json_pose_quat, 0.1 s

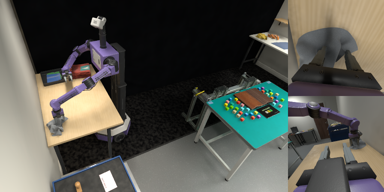R 433 -21 1012, 15 99 3, 99 -15 0, 44. L 643 281 824, 0 0 -100, -99 12 0, 60. Base. Camera 761 1651 2219, -47 -60 -65, -83 56 8
{"right": {"position": [0.433, -0.021, 1.012], "rotation": [0.469, -0.529, -0.455, -0.541], "gripper": 0.044}, "left": {"position": [0.643, 0.281, 0.824], "rotation": [0.001, 0.664, -0.748, 0.001], "gripper": 0.060}, "base": [0.000, 0.000, 0.000]}

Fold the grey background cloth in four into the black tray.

{"right": {"position": [0.430, -0.019, 1.012], "rotation": [0.490, -0.508, -0.447, -0.550]}, "left": {"position": [0.643, 0.281, 0.821]}}
